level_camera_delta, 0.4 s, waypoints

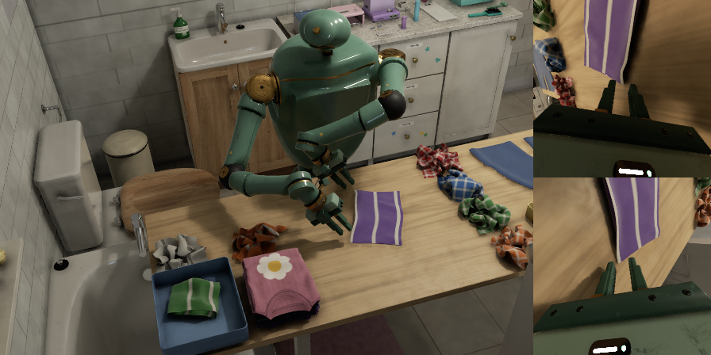R 156 1195 1247, 62 77 -12, 76 -63 -14, 24. L 192 1193 1469, 62 78 -11, -77 63 13, 24. Base. Camera 1243, -4 62 79, 100 7 0

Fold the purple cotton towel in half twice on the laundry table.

R499463500504506518500 L514464496504506517500
